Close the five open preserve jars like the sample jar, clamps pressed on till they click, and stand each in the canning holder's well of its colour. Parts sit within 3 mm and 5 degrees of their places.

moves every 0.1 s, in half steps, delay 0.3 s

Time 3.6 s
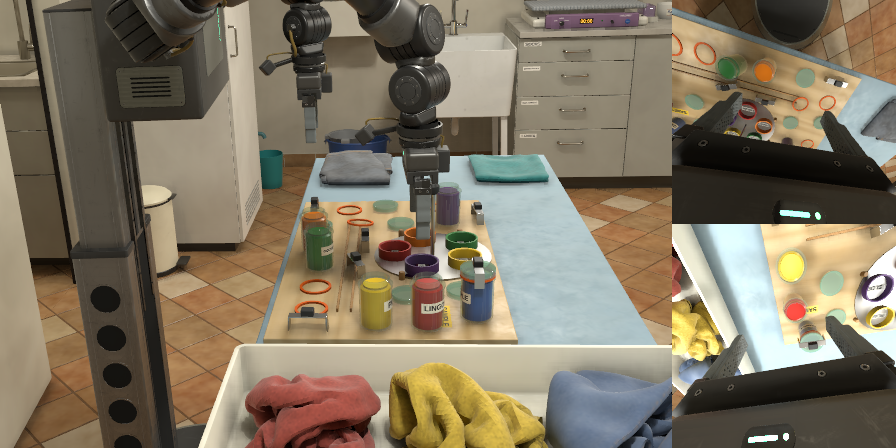C521 R529617549500600500501500600110e488507524 L484607653500600500501500600110e512508699

hold
B496500495
B486500482
R496498498 B474501465
R488496494 L489496496 B463502450
B455502440
B451503435
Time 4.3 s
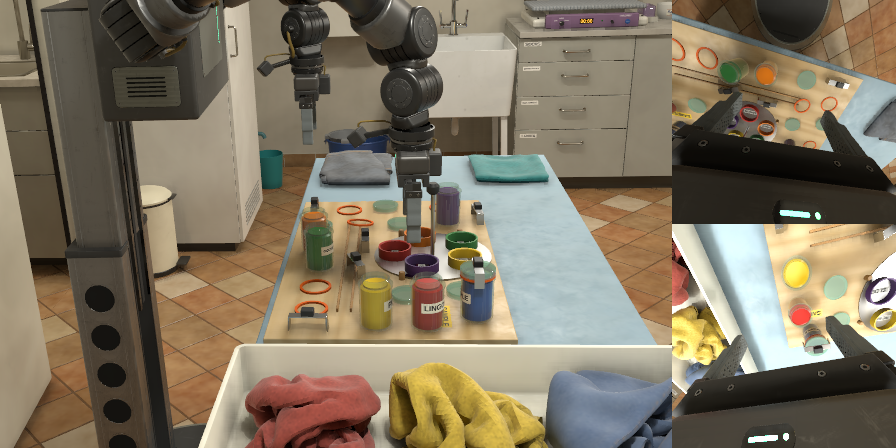C521 R523618545499600500505500600110e483507523 L482607651499600500505500600110e510508697

R494496502 B452503436
B456502443
B464502455
B475501468
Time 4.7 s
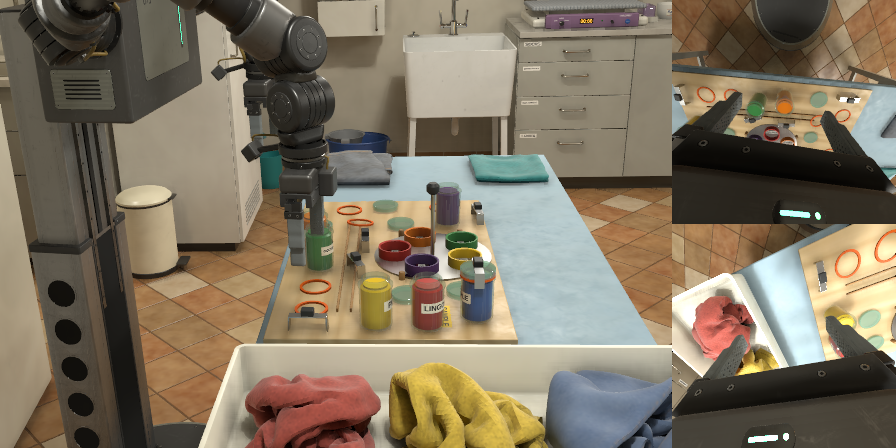C521 R479617526500600500523500597110e441507513 L459606638500600500523500597110e498508680

R508502501 B488500485
R511502501
hold
hold
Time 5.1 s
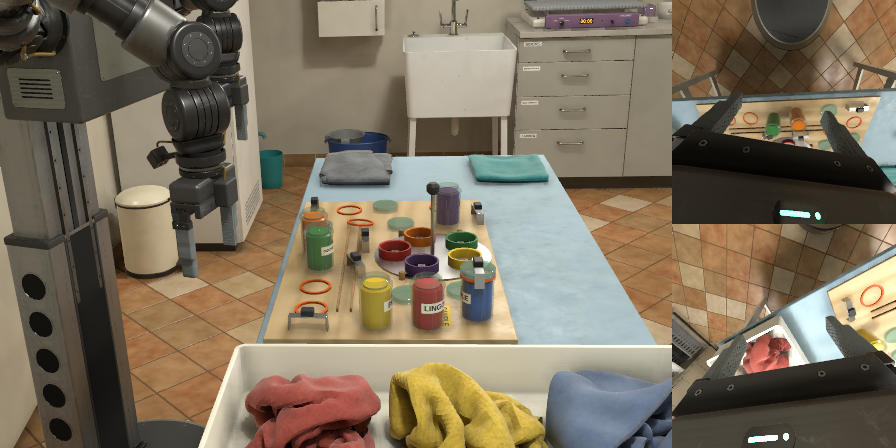C521 R449617519501600500535500594110e404507510 L443606633501600500535500594110e486508667

hold
hold
hold
hold
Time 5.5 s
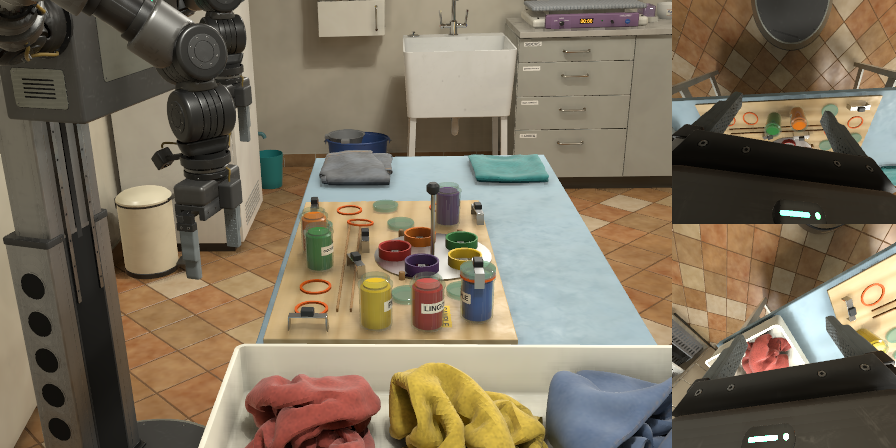C521 R452617519500600500535500594110e404507510 L445607633500600500535500594110e485508667

hold
hold
L500500503
L498498501500500500462
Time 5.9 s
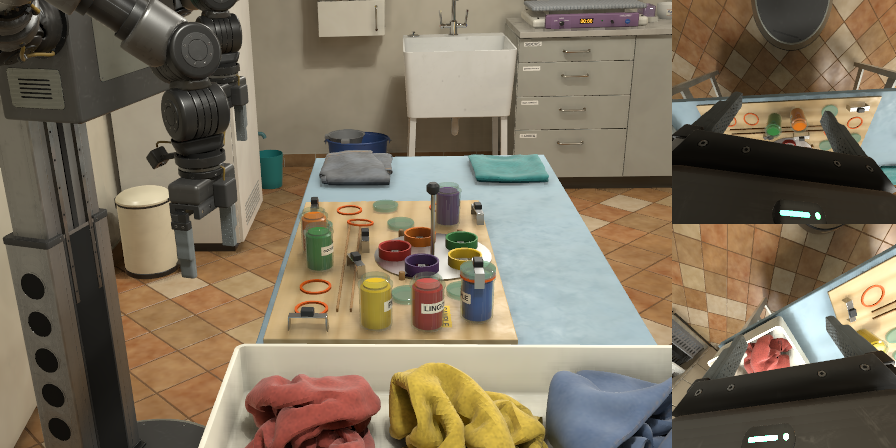C521 R450617519500600500535500594110e404507510 L444607633500600500535500594110e485508667

L502500506500496500500
L512504516500492500500
L529516533500482500500
L544528549500472500500
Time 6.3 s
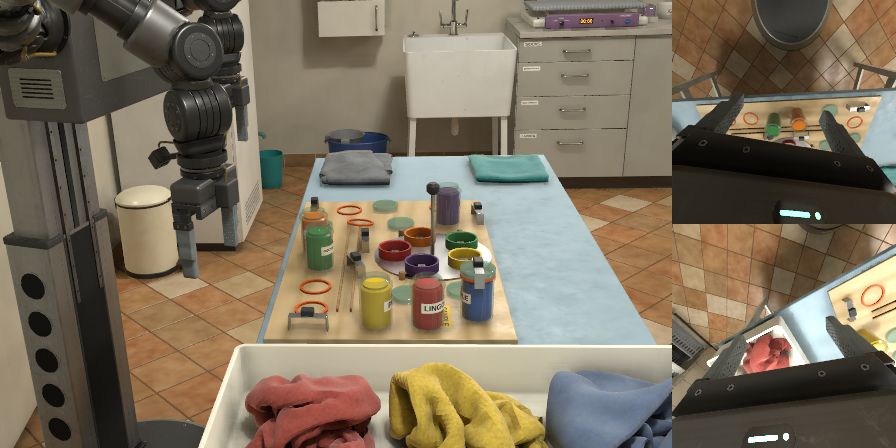C521 R450617519500600500535500594110e404507510 L444607633500600500535500594099e486508667

L553538563500466500500
L557542567500462500500
L558544569500460500500
L561546569500460500500e534538591
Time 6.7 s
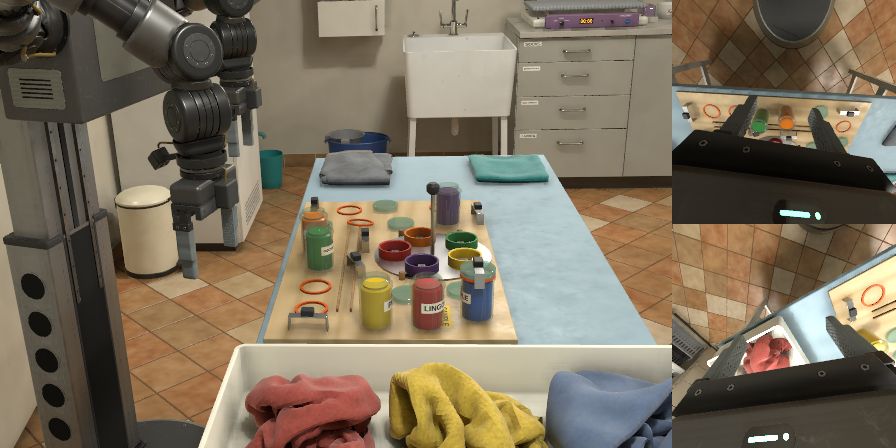C521 R451617519500600500535500594110e404507510 L451611640500600500521500598072e490511673

L562546568500460500500
L561546569500460500500
L559546568500460500500
L558548566499460498500
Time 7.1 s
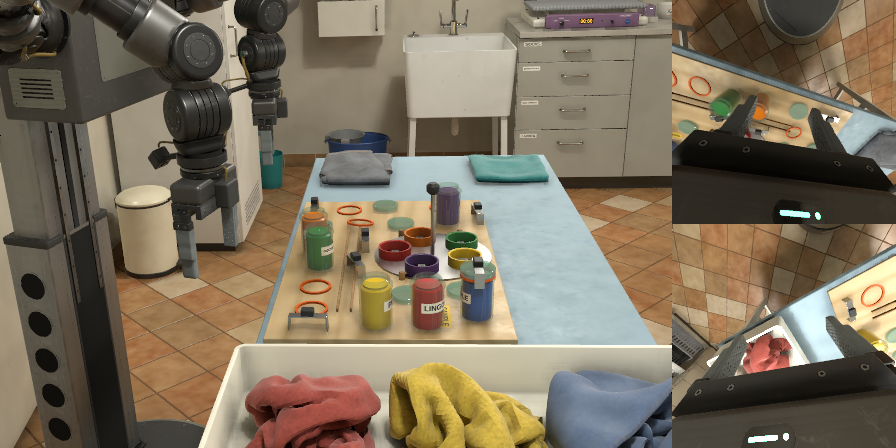C521 R451617519500600500535500594110e404507510 L463620654500600500493500600072e498519690

L558546566500460497500
L558546569502460499500e499534588
L557548567500460500500e494530582
L558550566500460500500e491532584
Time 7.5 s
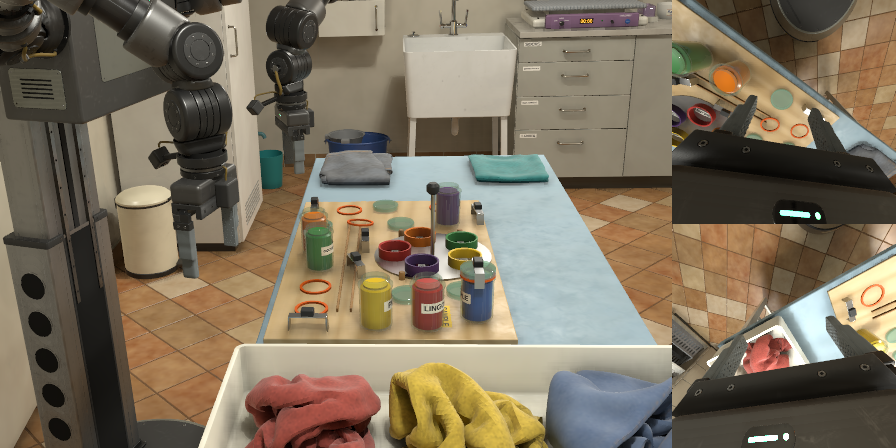C521 R451617519500600500535500594110e404507510 L475629667500600499466501594072e502528710

L557552565500460500500e487538577
L556554563500460500500e485544574
L554558562500460500500e479558570
L555558559500462497500
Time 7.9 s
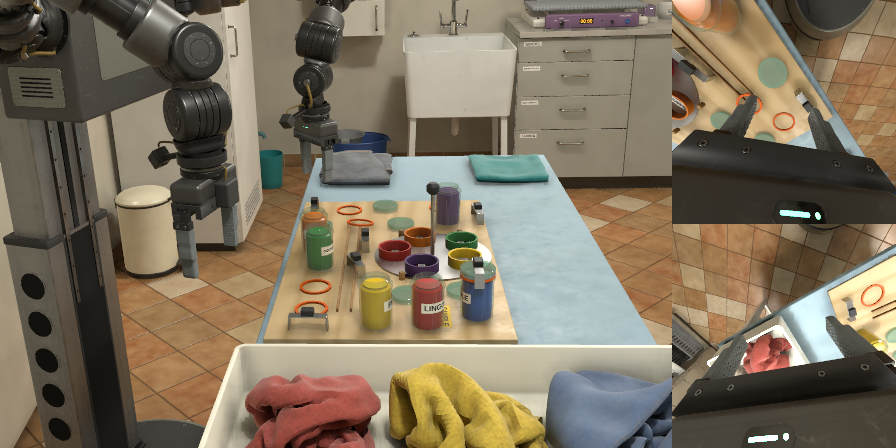C521 R451617519500600500535500594110e404507510 L486639681499600500441500581072e501534727

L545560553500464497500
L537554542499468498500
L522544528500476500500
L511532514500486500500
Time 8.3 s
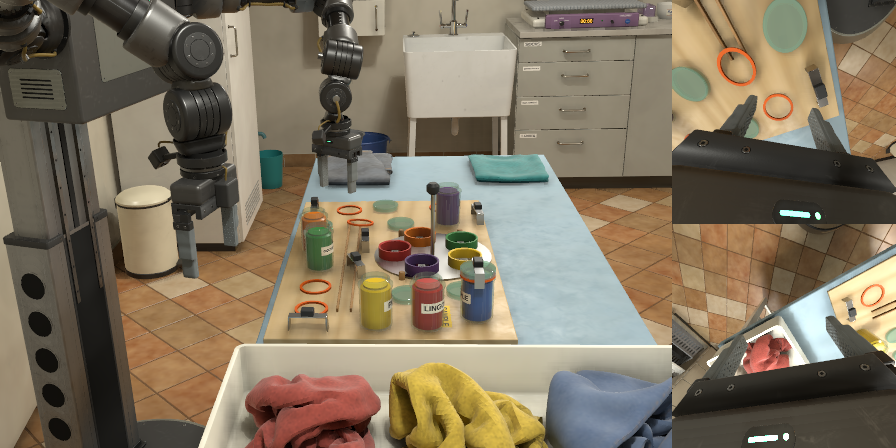C521 R451617519500600500535500594110e404507510 L497651693500600500421500562072e497545741

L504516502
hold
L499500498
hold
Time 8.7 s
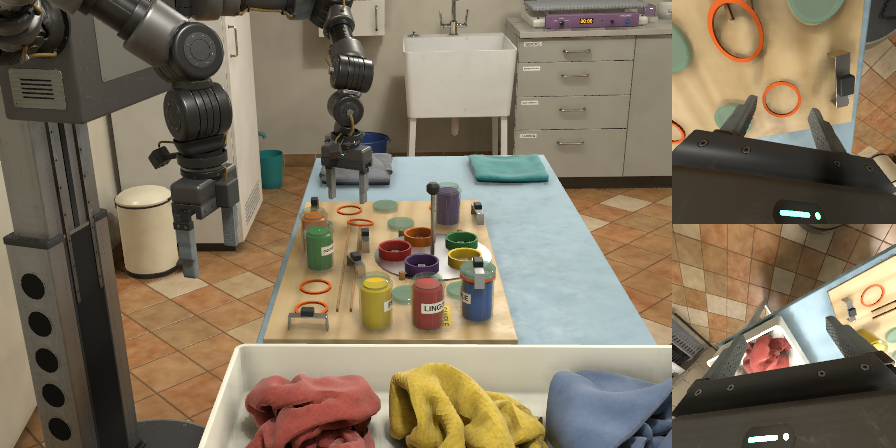C521 R451617519500600500535500594110e404507510 L502659698499600500413500549072e495551745

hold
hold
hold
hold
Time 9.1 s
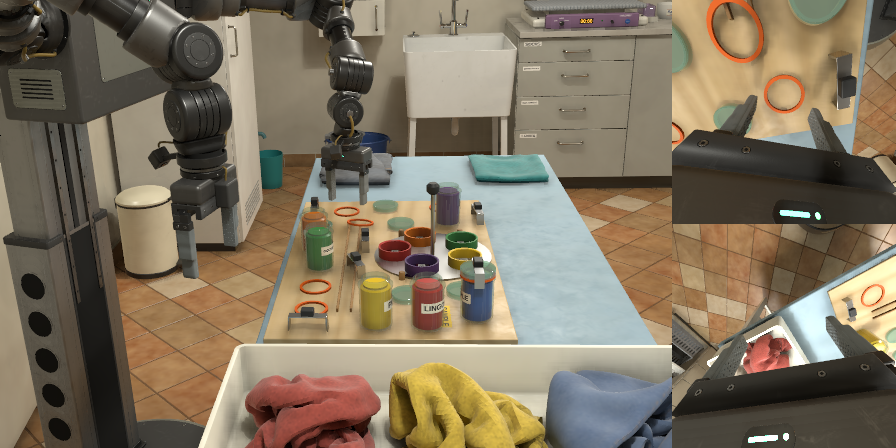C521 R451617519500600500535500594110e404507510 L501660698500600500413500549072e495551745

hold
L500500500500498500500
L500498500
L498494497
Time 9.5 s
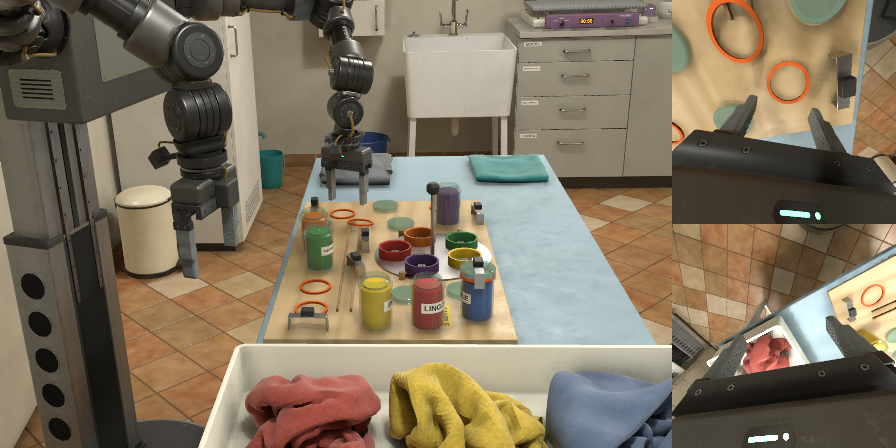C521 R451617519500600500535500594110e404507510 L501660698500600500413500549072e495551745

L494488492
L485488478
L478494466
L481504469
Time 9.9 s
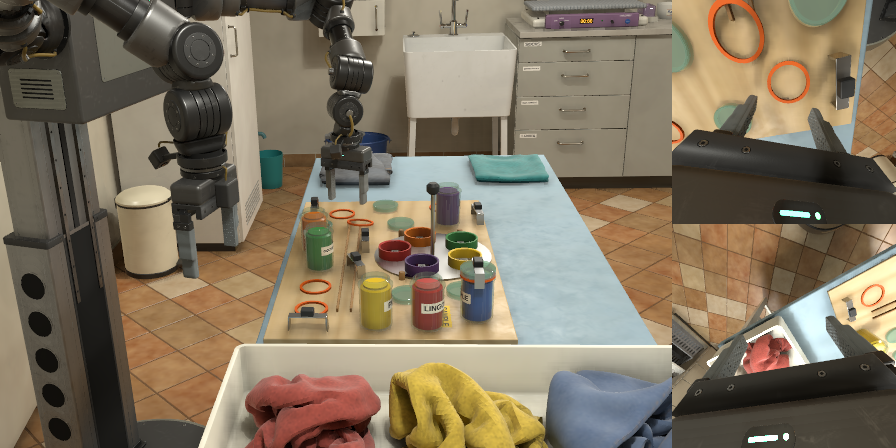C521 R451617519500600500535500594110e404507510 L501659697500600500413500549072e495551745

L489512483
L495510494
hold
hold
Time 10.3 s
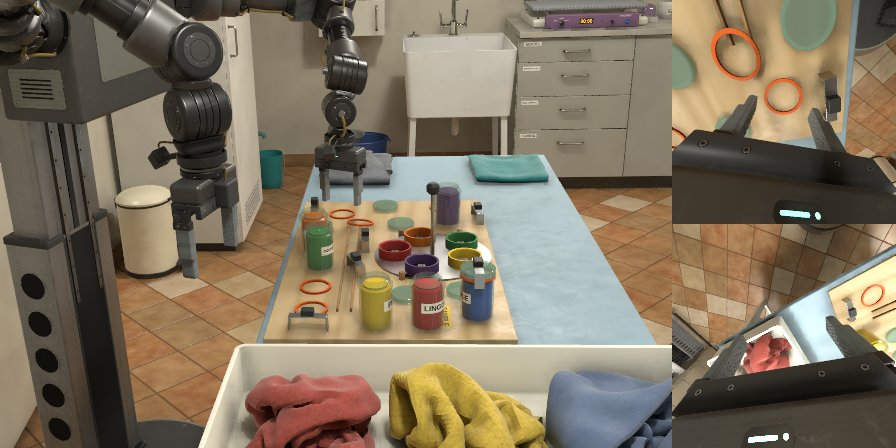C521 R450617519500600500535500594110e404507510 L498658692500600500413500549072e497551741

hold
hold
L500508497
L503516498500502500500
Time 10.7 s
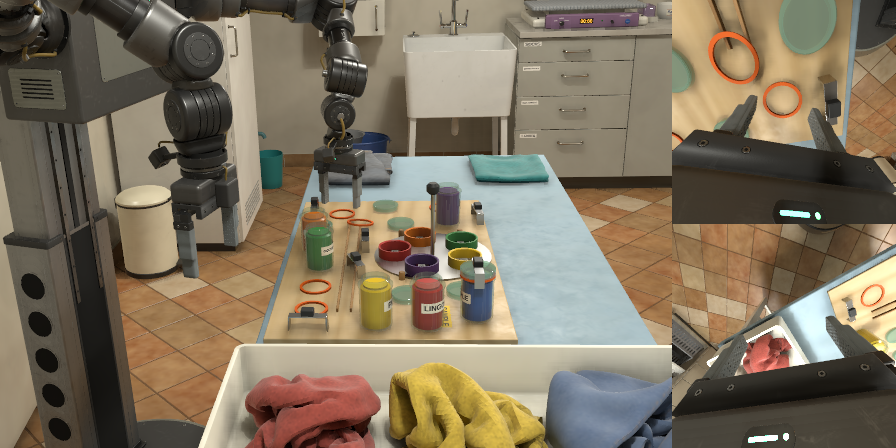C521 R451617519500600500535500594110e404507510 L497659692500600500413500549072e497552740

L503522498
L502522499
L500518500
L498512501
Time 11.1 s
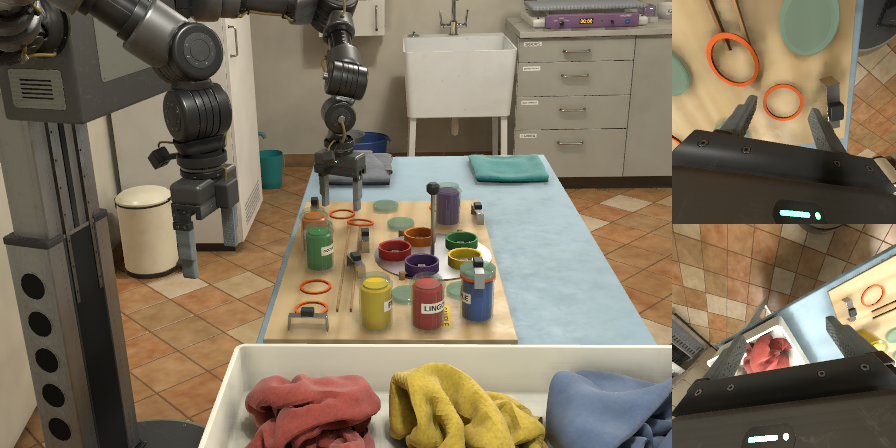C521 R451617519500600500535500594110e404507510 L498661691500600500413500549072e497553740

L498506501
L500502500
hold
L500500500500500500481
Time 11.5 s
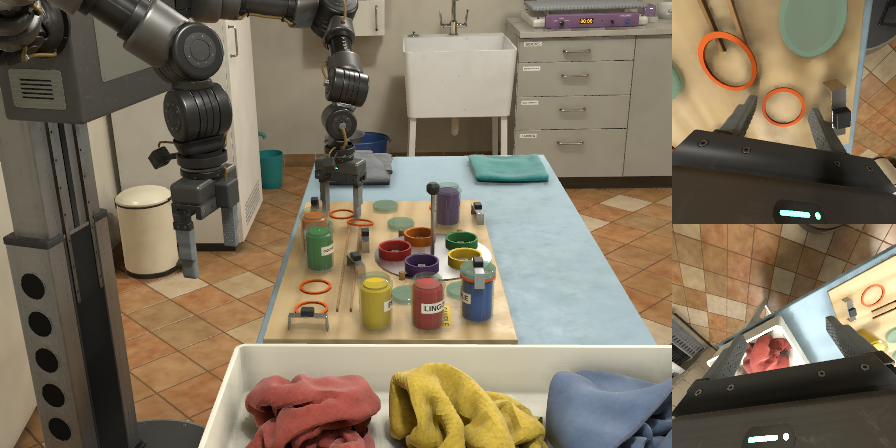C521 R451617519500600500535500594110e404507510 L498665691500600500413500549072e497556739

hold
hold
hold
L500498500
L500488500500498500492
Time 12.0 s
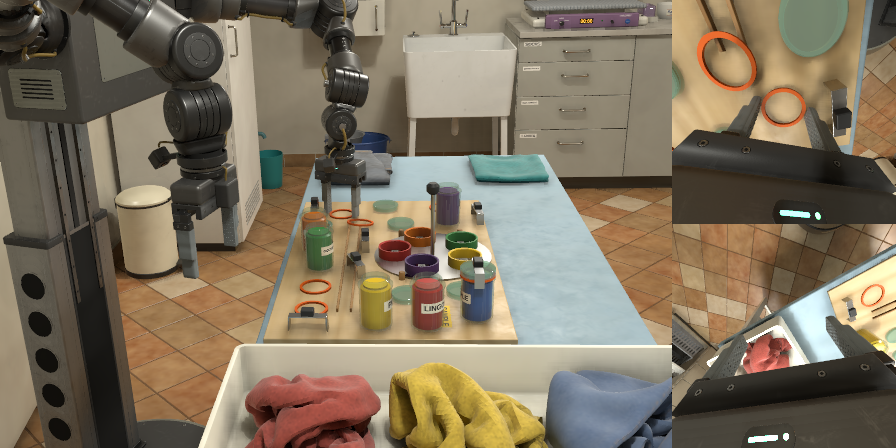C521 R451617519500600500535500594110e404507510 L498665691500600500413500549059e497556739

L500476497
L496454485500494500500
L489438470500490500500
L483430444500486500500e516460456
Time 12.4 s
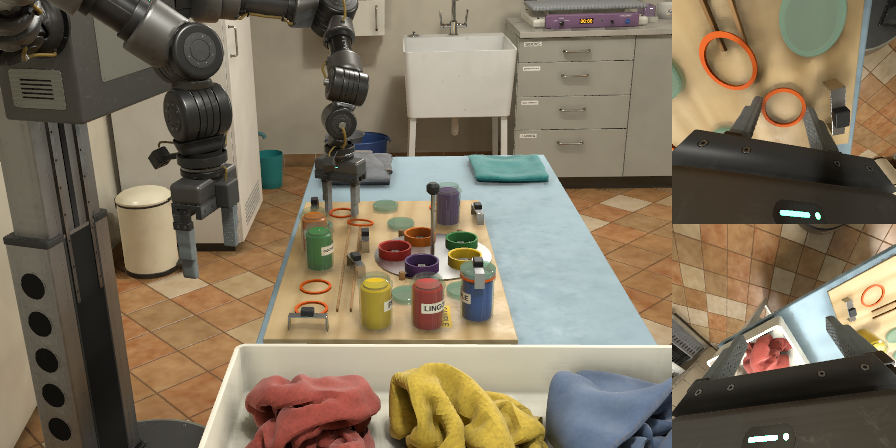C521 R451617519500600500535500594110e404507510 L498663691500600500413500549058e497556739

L476436422503486500500e523458430
L472442404501484502500
L471452400500484500500
L470460398500484500500
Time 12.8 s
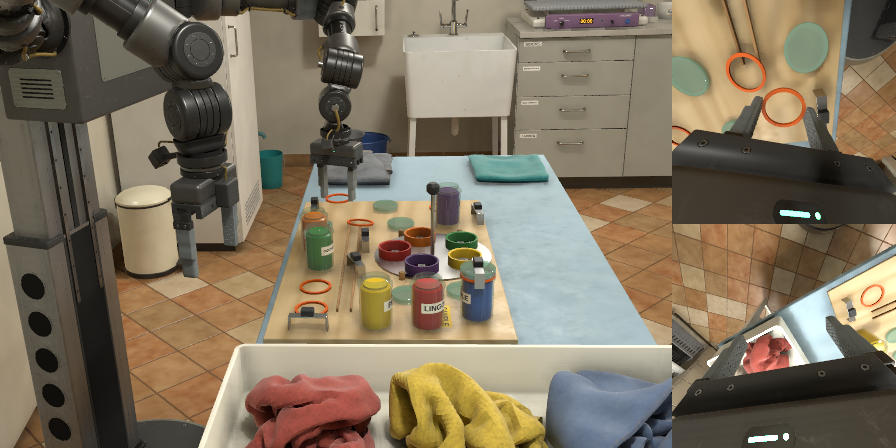C521 R450617520500600500535500594110e404507510 L495651684500600499409500542058e498549736

L469466397500484500500
L469470397500484500500
L470474398500484500500
L474484413500486500500
